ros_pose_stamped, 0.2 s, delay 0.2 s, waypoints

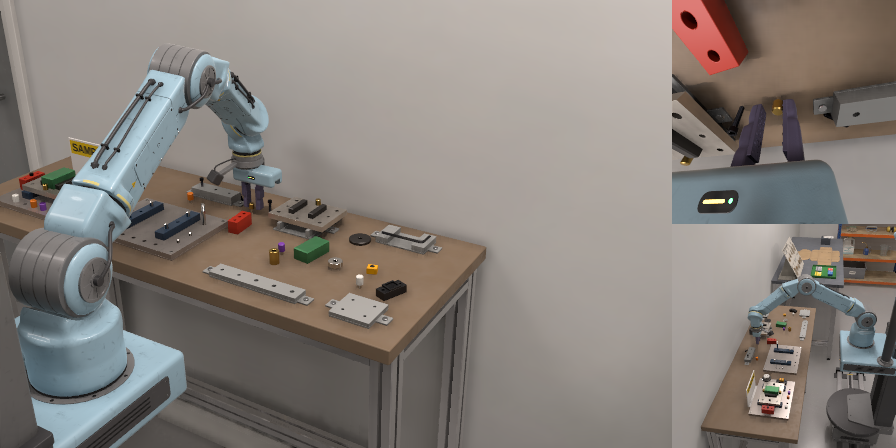R 683 121 25, 0 0 -100, 1 100 0, 21. Base. Camera -611 -850 743, 78 45 -43, 50 -87 0
pose: {position: {x: 0.6826, y: 0.1212, z: 0.0252}, orientation: {x: -0.003, y: -1.000, z: 0.001, w: 0.001}}
gripper: {position: 0.0213}
base: {forward: 0.0000, left: 0.0000, turn_left: 0.000}

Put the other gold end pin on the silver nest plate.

pose: {position: {x: 0.6827, y: 0.1215, z: 0.0254}, orientation: {x: -0.004, y: -1.000, z: 0.001, w: 0.002}}
gripper: {position: 0.0003}
base: {forward: 0.0000, left: 0.0003, turn_left: 0.000}
